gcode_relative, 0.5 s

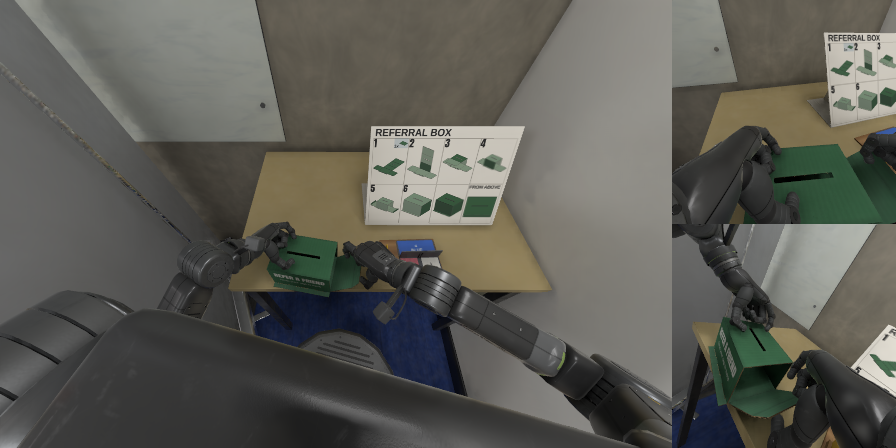R 300 33 879, 6 38 -92, 65 69 33, 34, tips 15 13 110, 15 81 110, 6 43 75, -10 40 67, -21 39 60. L 306 193 897, 16 -57 -80, -97 -26 -1, 37, tips 15 -11 113, 15 -83 114, 6 -43 75, -10 -40 66, -21 -39 59. Base. Head 14 55. Camera 63 17 1422, 55 14 -82, 24 -97 0

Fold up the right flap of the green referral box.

T1 G91 G1 X3.5 Y-23.7 Z-43.5 A-10.5 B-3.0 C0.4 S40.2
T1 M100 (thumb) 0.1 -2.2 4.5
T1 M100 (index) 0.2 3.4 5.7
T2 G91 G1 X-0.1 Y-0.3 Z0.1 A0.0 B0.0 C0.0 S36.8
